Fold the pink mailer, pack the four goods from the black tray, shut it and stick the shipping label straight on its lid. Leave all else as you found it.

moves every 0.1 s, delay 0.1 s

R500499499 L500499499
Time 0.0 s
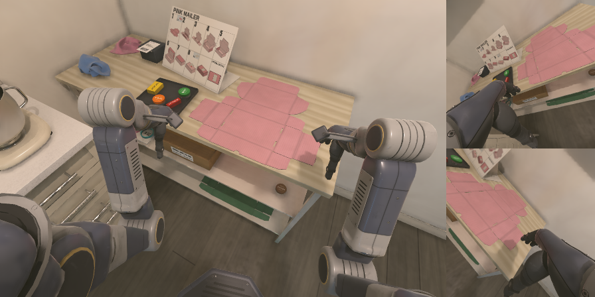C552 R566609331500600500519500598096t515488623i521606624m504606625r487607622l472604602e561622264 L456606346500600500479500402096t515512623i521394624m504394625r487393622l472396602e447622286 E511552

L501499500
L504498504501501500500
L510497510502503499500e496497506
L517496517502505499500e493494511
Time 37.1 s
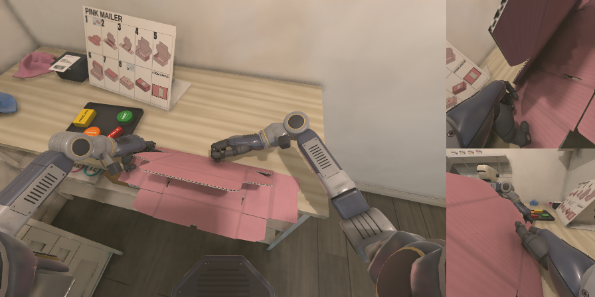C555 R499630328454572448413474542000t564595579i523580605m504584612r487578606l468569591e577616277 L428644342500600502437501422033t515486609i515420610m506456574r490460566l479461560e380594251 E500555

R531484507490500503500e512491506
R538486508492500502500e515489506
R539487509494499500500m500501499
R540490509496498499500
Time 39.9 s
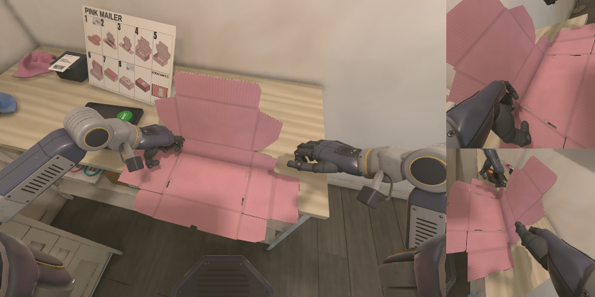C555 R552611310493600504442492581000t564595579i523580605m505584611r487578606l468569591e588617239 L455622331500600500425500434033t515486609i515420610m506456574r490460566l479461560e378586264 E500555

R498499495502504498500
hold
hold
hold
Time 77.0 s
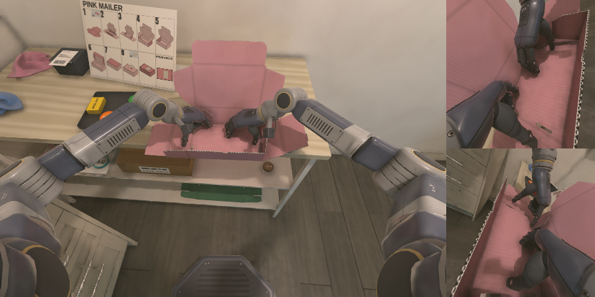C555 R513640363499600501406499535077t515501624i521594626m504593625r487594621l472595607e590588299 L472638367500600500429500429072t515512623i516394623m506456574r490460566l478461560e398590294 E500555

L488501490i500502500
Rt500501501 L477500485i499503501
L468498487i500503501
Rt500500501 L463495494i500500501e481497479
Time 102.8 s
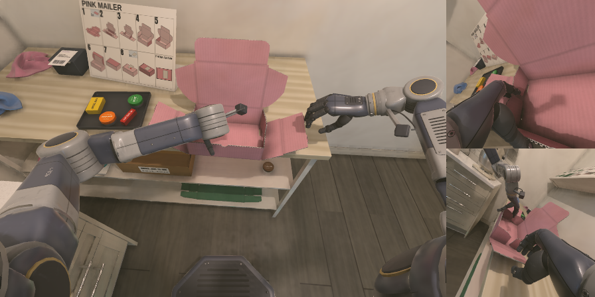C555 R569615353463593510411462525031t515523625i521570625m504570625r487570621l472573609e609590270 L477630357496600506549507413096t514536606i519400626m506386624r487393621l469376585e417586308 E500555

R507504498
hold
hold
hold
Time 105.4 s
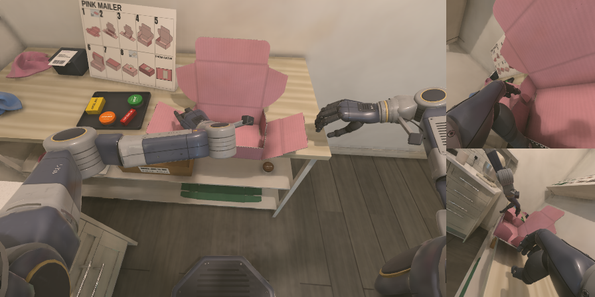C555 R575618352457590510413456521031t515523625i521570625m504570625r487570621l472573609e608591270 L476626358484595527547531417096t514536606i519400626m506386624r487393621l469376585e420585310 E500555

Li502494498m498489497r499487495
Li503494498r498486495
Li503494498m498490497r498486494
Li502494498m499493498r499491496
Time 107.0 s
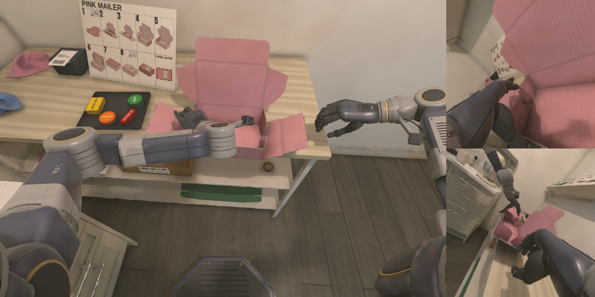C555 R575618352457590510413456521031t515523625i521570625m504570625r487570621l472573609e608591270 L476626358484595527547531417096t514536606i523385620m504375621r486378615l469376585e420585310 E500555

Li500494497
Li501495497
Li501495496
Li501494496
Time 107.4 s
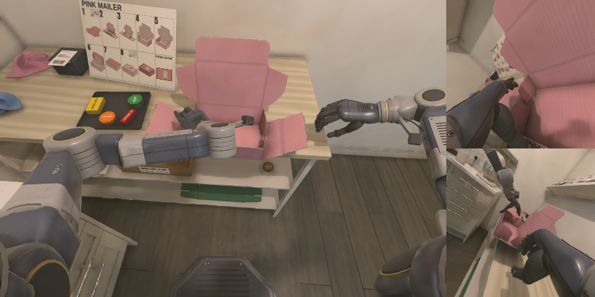C555 R575618352457590510413456521031t515523625i521570625m504570625r487570621l472573609e608591270 L476626358484595527547531417096t514536606i523378617m504375621r486378615l469376585e420585310 E500555

Li500493495
Li501492494
hold
L498499498500501500500
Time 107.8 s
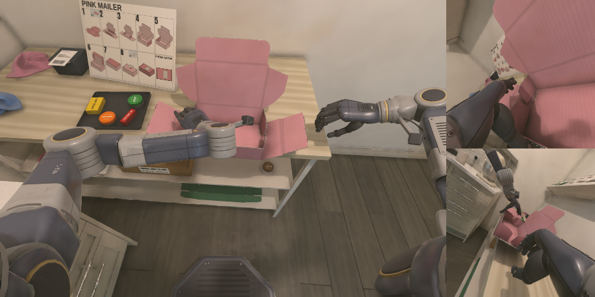C555 R575618352457590510413456521031t515523625i521570625m504570625r487570621l472573609e608591270 L476626358484595527547531417096t514536606i524370611m504375621r486378615l469376585e420585310 E500555

L495499493498505499500i500499499
L492500490496509498500e479496493
L488502495495511497500e472493490
L486504503494512497500
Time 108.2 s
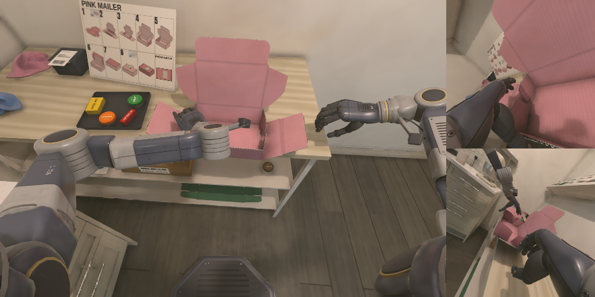C555 R575618352457590510413456521031t515523625i521570625m504570625r487570621l472573609e608591270 L474626356487596525541528413096t514536606i525368608m504375621r486378615l469376585e415584308 E500555

L489503507495509498500
L495502507497506499500
L498502507498503499500
L499502507499501499500
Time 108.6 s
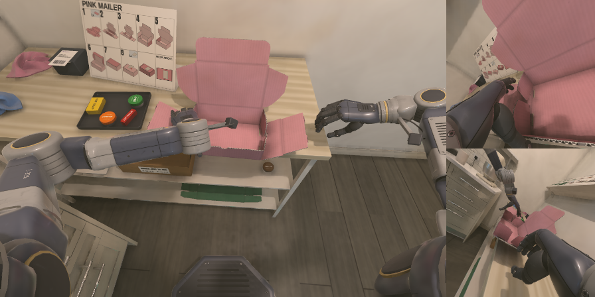C555 R575618352458590510413456521031t515523625i521570625m504570625r487570621l472573609e608591270 L471628358493598519529521407096t514536606i525368608m504375621r486378615l469376585e406582304 E500555

hold
L499500500
hold
hold
L499502499497500499500
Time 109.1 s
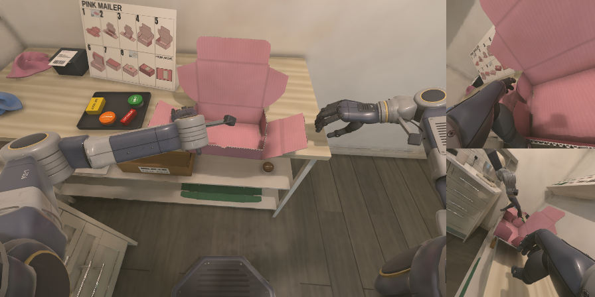C555 R575618352457590510413456521031t515523625i521570625m504570625r487570621l472573609e608591270 L471628360494598518529519406096t514536606i525368608m504375621r486378615l469376585e406582304 E500555

L499504499494500498500
L500503499494502498500
L501501499497503499500
hold
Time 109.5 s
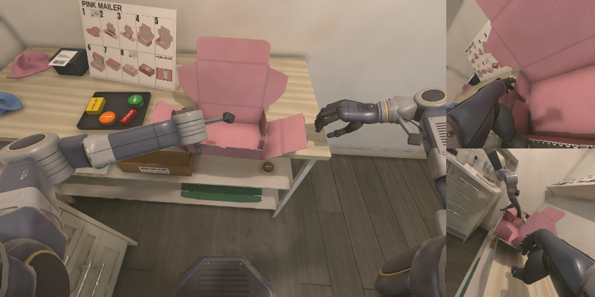C555 R575618352457590510413456521031t515523625i521570625m504570625r487570621l472573609e608591270 L471629360496599512528513405096t514536606i524366607m504375621r486378615l469376585e405582304 E500555

Li501502502
Li500501501
hold
Li499503503m500505502r501504502
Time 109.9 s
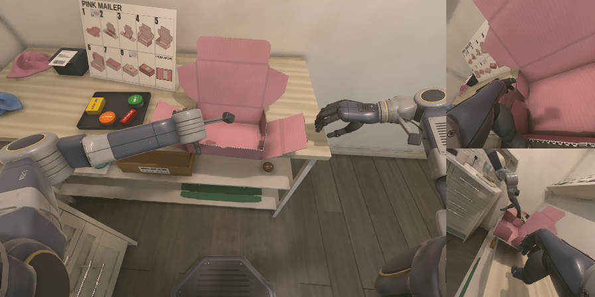C555 R575618352457590510413456521031t515523625i521570625m504570625r487570621l472573609e608591270 L471630360496599511527512404096t514536606i525368609m504375621r486378615l469376585e405582303 E500555

Li498507505m500514505r502514506
Li498507506m500514505
Li499511507m500512503r501511504
Li499511506m500507501
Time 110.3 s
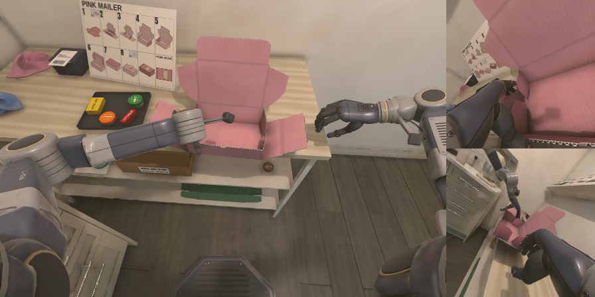C555 R575618352457590510413456521031t515523625i521570625m504570625r487570621l472573609e608591270 L471630360497599511527512404096t514536606i523375614m504386625r487389620l469376585e405582303 E500555

Li500507504m500505500
Li500506503m500505499
Li500503502m500504499
Lm500503499
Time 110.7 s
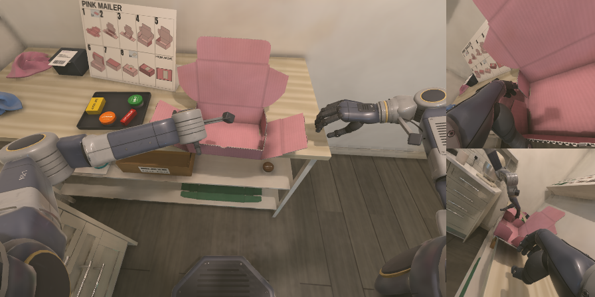C555 R575618352457590510413456521031t515523625i521570625m504570625r487570621l472573609e608591270 L471630360497599511527512404096t514536606i522384620m504394626r488393621l469376585e405582303 E500555

hold
hold
L499484498499501500500t501497502i499509503m500503500r500503500l501503503e499491504
L500469497499502500500t501500500i499517504m500511500r500511500l502510510e498484506
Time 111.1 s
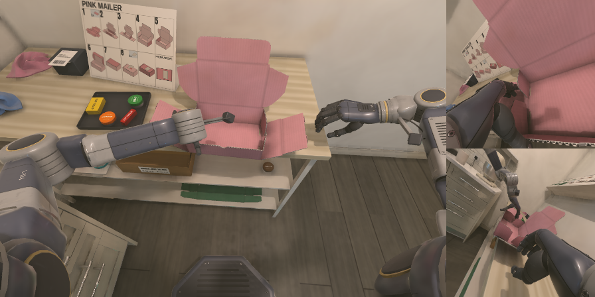C555 R575618352457590510413456521031t515523625i521570625m504570625r487570621l472573609e608591270 L471630360497599511527512404096t514537606i522387621m504398625r488393621l469376585e405582303 E500555

L506473491498507500500t501500500i499516503m500513500r500512500l502511511e497486504
L512484484497513499500i500508501m500513500r500512500l501512510
L514492481496515499500i500510501m500512501r500512500l500511508
L514496481496515500500i500514500m500512500r500512500l501514509
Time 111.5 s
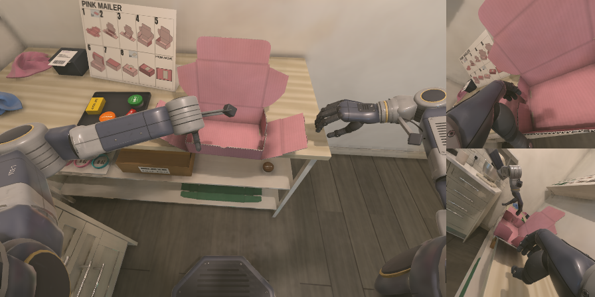C555 R575618352457590510413456521031t515523625i521570625m504570625r487570621l472573609e608591270 L474620356498600508516509402096t515536606i521404625m504410625r488406622l472389597e403577305 E500555

L514503482496515500500i500513500m500505500r500512500
L513511483496515499500i500511500m500505500r500505500l501507504
L510517486496511499500t500495504i500501500m500502500r500505500l500509504e497503497
L506520491498508500500t500486510i500506500m500506499r500503500l500516503e499505497
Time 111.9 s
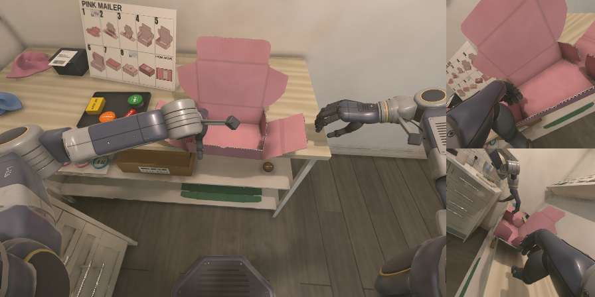C555 R575618352457590510413456521031t515523625i521570625m504570625r487570621l472573609e608591270 L481622347500600502491502400096t515536606i521419625m504421625r488419622l473403606e402578303 E500555

L502520495499504500500t500495505i500503500m500501500l500503501e499508496
L499517498t500492506i500504500l500506500
L498510499t500490506l500505500
L499503499t500490506l500507501
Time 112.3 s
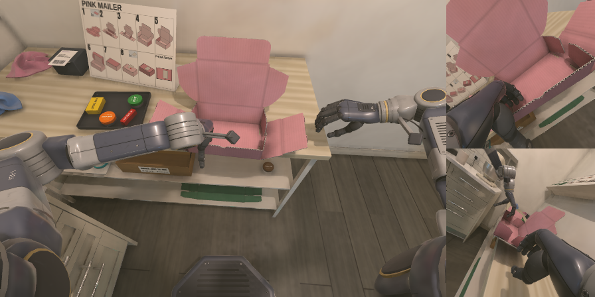C555 R575618352457590510413456521031t515523625i521570625m504570625r487570621l472573609e608591270 L482629346500600500486500401090t515528614i521423625m504423625r488422622l473411609e402580302 E500555

Lt500493504l500505500
Lt500494503
Lt500487504
Lt500489503i500502500m500502500r500502500l500502500
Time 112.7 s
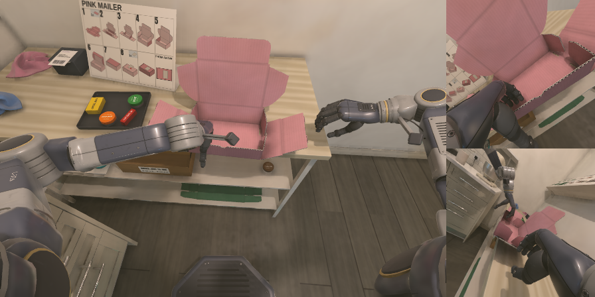C555 R575618352457590510413456521031t515523625i521570625m504570625r487570621l472573609e608591270 L482630346500600500486500401079t515517621i521423625m504423625r488422622l473420609e402581302 E500555

Lt500495502i500505500m500505500r500505500l500505500
Lt500495500l500505500
Lt500494500i500505500m500505500r500505500l500505500
Lt500495500i500505500m500505500r500505500l500505500
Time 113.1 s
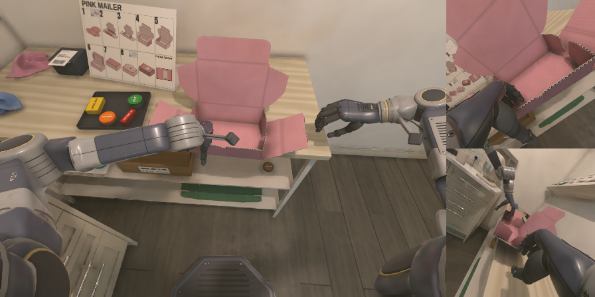C555 R575618352457590510413456521031t515523625i521570625m504570625r487570621l472573609e608591270 L482630346500600500486500401066t515507624i521427625m504427625r488426622l473424609e402580302 E500555

Lt500496500i500505500m500505500r500505500l500505500
Lt500495500i500505500m500505500r500505500l500505500
Li500505500m500505500r500505500l500505500
Lt500495500i500505500m500505500r500505500l500505500
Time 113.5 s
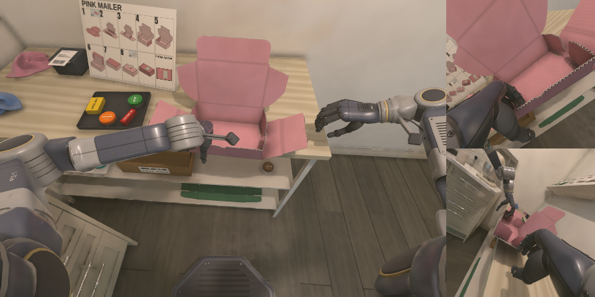C555 R575618352457590510413456521031t515523625i521570625m504570625r487570621l472573609e608591270 L482630346500600500486500401053t515500625i521433625m504432625r488432622l472430609e402580302 E500555

Lt500495500i500505500m500505500r500505500l500505500
Lt500494500i500505500m500505500r500505500l500505500
Lt500493500i500505500m500505500r500505500l500505500
Lt500492500i500505500m500505500r500505500l500505500
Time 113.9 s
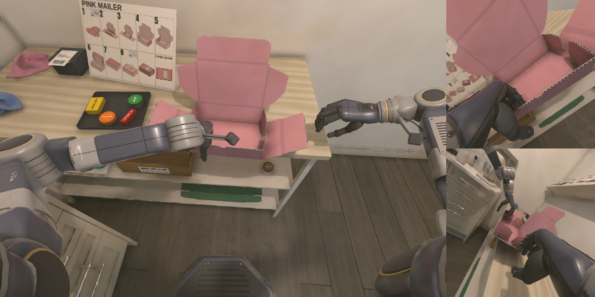C555 R575618352457590510413456521031t515523625i521570625m504570625r487570621l472573609e608591270 L482630346500600500486500401040t515494624i521439625m504438625r488438622l472436609e402580302 E500555

Lt500491500i500505500m500505500r500505500l500505500
Lt500490500i500505500m500505500r500505500l500505500
Lt500491500i500506500m500505500r500505500l500505500
Lt500491500i500505500m500505500r500505500l501505500
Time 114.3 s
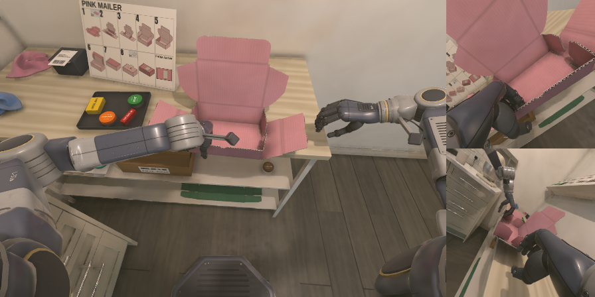C555 R575618352457590510413456521031t515523625i521570625m504570625r487570621l472573609e608591270 L482630346500600500486500401024t515484625i521444626m504444626r488444622l472443609e402580302 E500555

Lt500492500
Lt500492500
Lt500492500
Lt500492500
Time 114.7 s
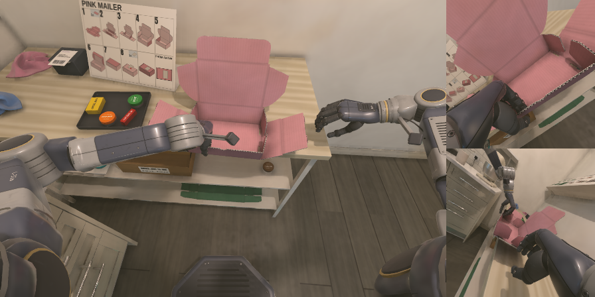C555 R575618352457590510413456521031t515523625i521570625m504570625r487570621l472573609e608591270 L482630346500600500486500401010t515474625i521449626m504449626r488449622l473447609e402580302 E500555

Lt500492500
Lt499493500
Lt500496499i500502499m500501499r500501500
Lt501485495i499509497m500505498r500504500l500504500
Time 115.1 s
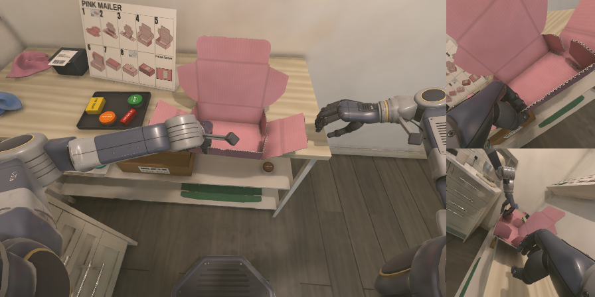C555 R575618352457590510413456521031t515523625i521570625m504570625r487570621l472573609e608591270 L482630346500600500486500401002t515466625i521449626m504449626r488449622l473448609e402580302 E500555

Lt503474488i498516493m500509495
Lt504467484i498520490m501511494r501506498
Lr501506497
Lt502466484m501509496
